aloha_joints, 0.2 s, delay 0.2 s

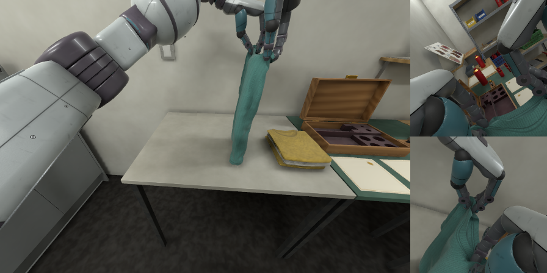R joints 152 40 -78 105 78 -111 81, 713 -149 416, 0 -1 -100, 91 -41 0, 0, tips 26 52 152, 30 73 154, 5 58 153. L joints 137 10 -62 52 116 -80 -41, 860 -139 420, 1 -29 -96, -1 96 -29, 0, tips 24 -51 151, 32 -70 155, 6 -66 153. Torso joints 277. Base. Head 3 35. Camera 266 5 443, 82 4 -57, 5 -100 0
[2.383, 0.179, -1.079, 0.909, 2.033, -1.390, -0.714, 0.00, 0.024, -0.051, 0.151, 0.032, -0.070, 0.155, 0.006, -0.066, 0.153, 2.657, 0.702, -1.357, 1.826, 1.369, -1.942, 1.420, 0.00, 0.026, 0.052, 0.152, 0.030, 0.073, 0.154, 0.005, 0.058, 0.153, 0.277, 0.000, 0.000, 0.000, 0.052, 0.613]

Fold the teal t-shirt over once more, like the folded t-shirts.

[2.303, 0.283, -1.058, 1.044, 2.027, -1.357, -0.705, 0.00, 0.025, -0.076, 0.140, 0.029, -0.049, 0.146, 0.006, -0.059, 0.149, 2.622, 0.649, -1.382, 1.863, 1.356, -1.925, 1.515, 0.00, 0.025, 0.078, 0.140, 0.029, 0.055, 0.147, 0.006, 0.050, 0.148, 0.277, 0.000, 0.000, 0.000, 0.052, 0.613]
